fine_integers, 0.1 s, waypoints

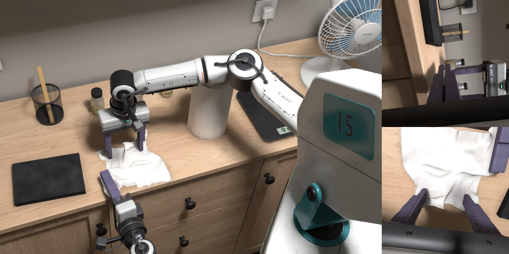R 594 -228 853, 0 0 -100, 71 70 0, 80. L 592 -116 865, 76 -65 -5, 4 -3 100, 2. Camera 176 516 1962, 19 -62 -76, -92 -39 9
59353,-22781,85322,-12121,-28948,-23,7966,59226,-11627,86523,15068,7013,6626,188

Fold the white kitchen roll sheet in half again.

59500,-22982,85024,-12119,-28934,-43,9937,59215,-11602,86519,15044,7106,6699,0
